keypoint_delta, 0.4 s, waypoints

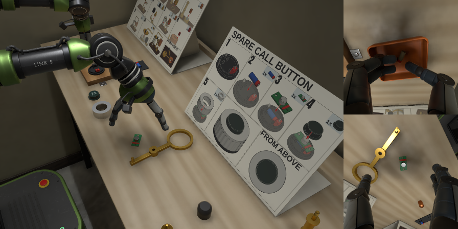R -90 609 620, -3 100 1, -99 -3 16, 126, tips 0 -75 146, 12 74 147, -12 74 147. L -334 660 1094, 1 100 0, -31 1 95, 16, tips 0 17 130, 12 -16 131, -12 -16 131. Base. Camera 683, 0 68 73, 100 0 0

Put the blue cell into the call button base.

R500500500t500500500i500500500m500500500 L513471495519499503507498491t500500500i500500500m500500500 B500500500
